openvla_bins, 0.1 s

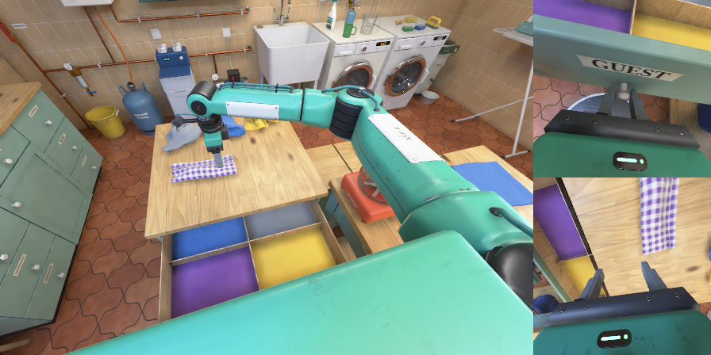R -161 -73 691, 0 62 78, -21 -77 61, 70. L -7 450 697, -19 -3 98, 96 -21 18, 27. Base. Camera 1518, 0 -62 -78

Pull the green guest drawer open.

128 128 128 128 128 128 162 129 130 126 126 128 128 0 128 128 128
